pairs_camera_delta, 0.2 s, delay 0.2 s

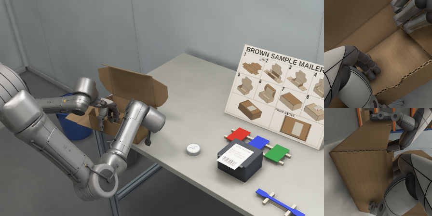R -55 50 1694, 37 14 92, -86 -34 39, 29, tips 16 32 133, 23 80 135, 6 74 134, -12 75 131. L -223 72 1727, 0 90 45, -52 38 -76, 64, tips 12 -11 134, 24 -94 135, 7 -88 135, -11 -83 131. Base. Camera 1846, -8 -82 -57

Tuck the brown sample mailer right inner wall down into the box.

R: position x=+4 y=+8 z=+1 rotation rx=-1.5 ry=+1.4 rz=-1.8 grip=-15 thumb thumb_x=+0 thumb_y=+21 thumb_z=-8 index index_x=+0 index_y=-19 index_z=-5 middle middle_x=+0 middle_y=-5 middle_z=-1 ring ring_x=+0 ring_y=+0 ring_z=+0 | L: position x=-1 y=+7 z=+2 rotation rx=-1.1 ry=-0.4 rz=+1.3 grip=+7 thumb thumb_x=-1 thumb_y=+4 thumb_z=+0 index index_x=+0 index_y=+0 index_z=+1 middle middle_x=+0 middle_y=-7 middle_z=+0 ring ring_x=+0 ring_y=-13 ring_z=+0 | base forward=+0 left=+0 turn_left=+0.0
